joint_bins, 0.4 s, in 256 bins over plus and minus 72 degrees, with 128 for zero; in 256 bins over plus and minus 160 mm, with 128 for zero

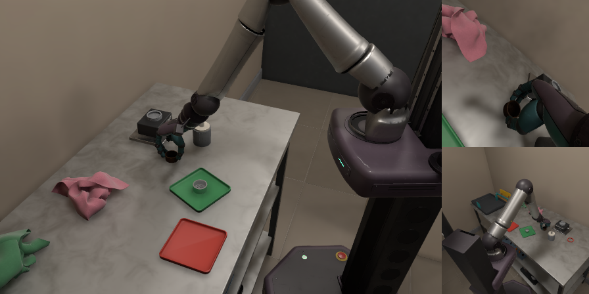R joints 22 52 10 101 51 -16 -47, 589 -147 23, 0 0 -100, 89 -45 0, 35, tips 15 21 124, 24 69 126, 6 71 125, -10 41 60, -22 40 54. Torso joints 729. Base. Camera 483 784 766, -4 -79 -61, -100 4 2

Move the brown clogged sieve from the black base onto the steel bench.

128 127 128 128 128 128 128 136 127 116 129 129 141 129 128 138 129 128 128 128 128 128 128 128 128 128 128
